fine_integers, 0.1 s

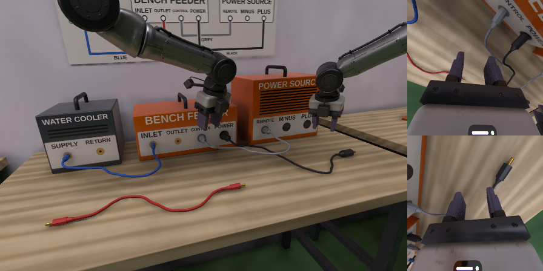R 130 -252 111, 18 -23 -96, -80 -60 0, 44. L 172 152 153, 27 13 -96, 43 -90 0, 42. Base. Camera -475 338 351, 91 -24 -34, -26 -96 -4
12980,-25158,11109,26724,-13362,3961,4425,17188,15155,15259,-29707,-6649,-4456,4211,0,0,0

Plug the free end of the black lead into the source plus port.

11480,-26986,9709,25364,-15431,3764,4425,16053,15346,16058,-29365,-7658,-4405,4210,5,-5,-2
